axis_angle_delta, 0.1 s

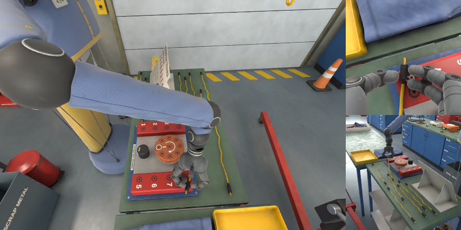R 805 -545 78, -4 -39 -92, -99 11 0, 17, tips 0 -20 158, 15 19 160, -15 19 160. Base. Camera 793 -788 808, -13 65 -75, 98 18 -1

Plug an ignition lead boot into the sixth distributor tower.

position: -0.1 0.0 -0.8; rotation: -0.04 -0.62 0.79 0.6; gripper: 1.1; thumb: 0.0 0.1 0.0; index: 0.0 -0.5 0.0; middle: 0.0 -0.5 0.0
base: 0.0 0.0 0.0
